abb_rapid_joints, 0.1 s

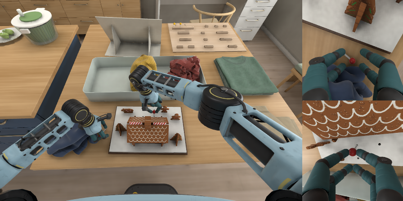R joints 66 -7 -90 44 -115 90 152, 501 -14 80, -6 -27 -96, 12 95 -27, 12, tips 19 -14 131, 19 14 131, -19 7 128, -19 -7 129. L joints 6 47 -31 110 47 -82 55, 386 237 44, 4 -13 -99, -94 -33 0, 29, tips 19 23 131, 19 -22 131, -19 -23 131, -19 23 131. Torso joints 838. Base. Head 0 55. Camera 126 2 687, 57 0 -82, 0 -100 0
T_ROB_R: MoveAbsJ [66.5,-7.1,-90.2,43.8,-114.8,89.8,151.7], vmax, fine, tool0;
T_ROB_R: g_MoveTo 12.0;
T_ROB_R: Set_thumb [18.6,-13.7,130.9];
T_ROB_R: Set_index [18.6,14.4,130.6];
T_ROB_R: Set_middle [-18.6,6.9,127.9];
T_ROB_R: Set_ring [-18.6,-6.8,128.5];
T_ROB_L: MoveAbsJ [6.5,47.0,-31.2,110.3,47.3,-82.0,54.6], vmax, fine, tool0;
T_ROB_L: g_MoveTo 28.9;
T_ROB_L: Set_thumb [18.6,22.6,131.2];
T_ROB_L: Set_index [18.6,-22.5,131.2];
T_ROB_L: Set_middle [-18.6,-22.8,130.9];
T_ROB_L: Set_ring [-18.6,22.7,131.0];
Set_torso [837.6];
Set_base [0.0,0.0,0.0];
Set_head [0.0,55.1];

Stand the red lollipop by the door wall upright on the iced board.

T_ROB_R: MoveAbsJ [66.2,-8.0,-90.4,41.8,-115.0,89.1,150.9], vmax, fine, tool0;
T_ROB_R: g_MoveTo 0.0;
T_ROB_R: Set_thumb [18.6,-7.3,128.7];
T_ROB_R: Set_index [18.6,5.0,126.9];
T_ROB_R: Set_middle [-18.6,4.8,127.0];
T_ROB_R: Set_ring [-18.6,-4.9,127.9];
T_ROB_L: g_MoveTo 28.5;
T_ROB_L: Set_thumb [18.6,22.4,131.4];
T_ROB_L: Set_index [18.6,-22.6,131.1];
T_ROB_L: Set_middle [-18.6,-22.9,130.9];
Set_base [0.1,0.0,0.0];
